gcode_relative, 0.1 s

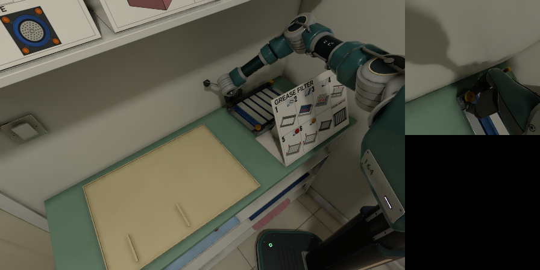R 363 -621 905, 0 0 -100, -33 -94 0, 13, tips 14 27 124, 15 65 126, 6 45 63, -10 43 56, -22 42 51. Base. Camera 416 225 1649, 8 -65 -76, -100 -4 -7

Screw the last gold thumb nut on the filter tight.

G91 G1 X0.0 Y0.0 Z0.0 A0.0 B0.0 C0.0 S17.0
M100 (thumb) 0.1 -3.4 0.4
M100 (index) -0.2 3.1 0.4
M100 (middle) 0.0 -0.5 1.5
M100 (ring) 0.0 -0.6 1.0
